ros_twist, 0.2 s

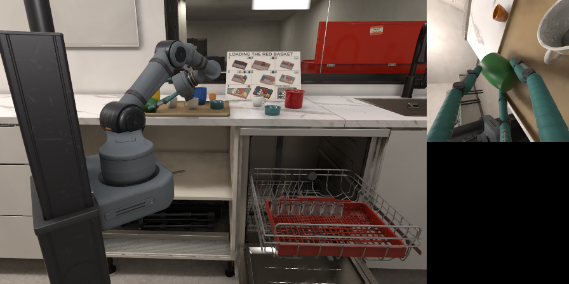R 315 458 758, -71 55 -45, 71 55 -44, 76. Base. Camera -113 -624 958, 55 77 -33, 81 -58 0

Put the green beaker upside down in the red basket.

twist: {linear: {x: 0.006, y: -0.004, z: 0.032}, angular: {x: 0.00, y: 0.00, z: 0.00}}
gripper: {position: 0.067}
cmd_vel: {linear: {x: 0.000, y: 0.000}, angular: {z: 0.00}}
